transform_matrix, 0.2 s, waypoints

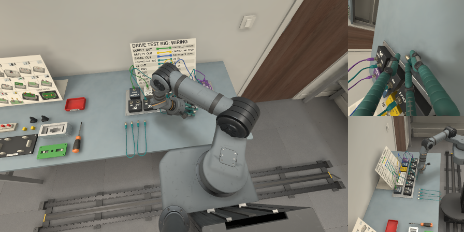R 483 -37 28, 10 -72 -68, -92 20 -35, 34. Base. Head -8 62. Camera 4 160 904, 46 -7 -88, -14 -99 0
matrix: -0.389 -0.915 0.104 0.483 -0.660 0.198 -0.724 -0.037 0.642 -0.351 -0.682 0.028; gripper: 0.034
base: 0.000 0.000 0.000
head: -0.141 1.082

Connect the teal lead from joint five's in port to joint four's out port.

matrix: -0.429 -0.900 0.072 0.487 -0.638 0.246 -0.730 -0.033 0.639 -0.359 -0.680 0.029; gripper: 0.030
head: -0.143 1.082
